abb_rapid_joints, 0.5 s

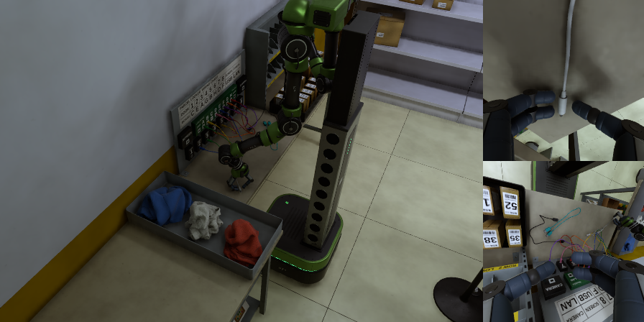R joints 39 -17 143 -1 -108 -138, 299 -322 367, 11 46 -88, -24 87 43, 22, tips 0 -20 130, 12 18 131, -12 19 130. L joints 31 -8 71 2 -102 15, 249 340 5, -6 11 -99, -72 -69 -3, 22, tips 0 20 129, 12 -19 130, -12 -19 131. Torso joints 811. Base. Camera -442 1606 1490, 35 -65 -67, -88 -48 1
T_ROB_R: MoveAbsJ [38.9,-16.7,142.7,-0.8,-107.7,-137.6], vmax, fine, tool0;
T_ROB_R: g_MoveTo 21.7;
T_ROB_R: Set_thumb [0.0,-20.0,129.5];
T_ROB_R: Set_index [11.5,18.4,130.6];
T_ROB_R: Set_middle [-11.5,19.1,130.4];
T_ROB_L: MoveAbsJ [31.5,-7.9,71.0,2.4,-101.8,14.7], vmax, fine, tool0;
T_ROB_L: g_MoveTo 21.8;
T_ROB_L: Set_thumb [0.0,19.9,129.4];
T_ROB_L: Set_index [11.5,-19.1,130.4];
T_ROB_L: Set_middle [-11.5,-18.8,130.5];
Set_torso [811.4];
Set_base [0.0,0.0,0.0];

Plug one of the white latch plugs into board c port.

T_ROB_R: MoveAbsJ [38.6,-16.7,142.8,-0.9,-107.7,-137.4], vmax, fine, tool0;
T_ROB_R: g_MoveTo 21.5;
T_ROB_R: Set_thumb [0.0,-20.2,129.6];
T_ROB_R: Set_index [11.5,18.7,130.7];
T_ROB_R: Set_middle [-11.5,19.2,130.5];
T_ROB_L: MoveAbsJ [31.7,-6.9,67.9,2.3,-99.5,14.5], vmax, fine, tool0;
T_ROB_L: g_MoveTo 14.0;
T_ROB_L: Set_thumb [0.0,16.4,129.4];
T_ROB_L: Set_index [11.5,-15.1,130.4];
T_ROB_L: Set_middle [-11.5,-14.3,130.5];
Set_base [0.1,0.0,0.0];
